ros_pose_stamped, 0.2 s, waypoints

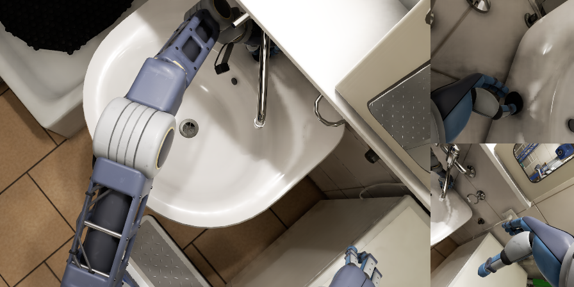R 568 -20 1245, 0 0 -100, 100 0 0, 81, tips 13 -10 103, 18 89 104, 3 90 105, -11 90 102. L 834 348 878, 9 -6 -99, -81 58 -10, 25, tips 13 -21 104, 20 -58 105, 5 -59 105, -9 -34 56. Camera 518 155 1861, 9 10 -99, 76 -65 0
right_pose: {position: {x: 0.5683, y: -0.0201, z: 1.2452}, orientation: {x: -0.707, y: -0.707, z: 0.000, w: 0.000}}
right_gripper: {position: 0.0806}
right_thumb: {thumb_x: 0.0125, thumb_y: -0.0103, thumb_z: 0.1033}
right_index: {index_x: 0.0178, index_y: 0.0890, index_z: 0.1043}
right_middle: {middle_x: 0.0033, middle_y: 0.0896, middle_z: 0.1053}
right_ring: {ring_x: -0.0106, ring_y: 0.0899, ring_z: 0.1022}
left_pose: {position: {x: 0.8345, y: 0.3481, z: 0.8780}, orientation: {x: -0.459, y: 0.887, z: -0.046, w: 0.025}}
left_gripper: {position: 0.0251}
left_thumb: {thumb_x: 0.0127, thumb_y: -0.0207, thumb_z: 0.1043}
left_index: {index_x: 0.0198, index_y: -0.0582, index_z: 0.1053}
left_middle: {middle_x: 0.0052, middle_y: -0.0586, middle_z: 0.1054}
left_ring: {ring_x: -0.0087, ring_y: -0.0337, ring_z: 0.0556}

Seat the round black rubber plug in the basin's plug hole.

left_pose: {position: {x: 0.8330, y: 0.3488, z: 0.8783}, orientation: {x: -0.459, y: 0.887, z: -0.046, w: 0.025}}
left_gripper: {position: 0.0166}
left_thumb: {thumb_x: 0.0127, thumb_y: -0.0240, thumb_z: 0.1043}
left_index: {index_x: 0.0198, index_y: -0.0532, index_z: 0.1053}
left_middle: {middle_x: 0.0052, middle_y: -0.0536, middle_z: 0.1054}
left_ring: {ring_x: -0.0087, ring_y: -0.0338, ring_z: 0.0556}
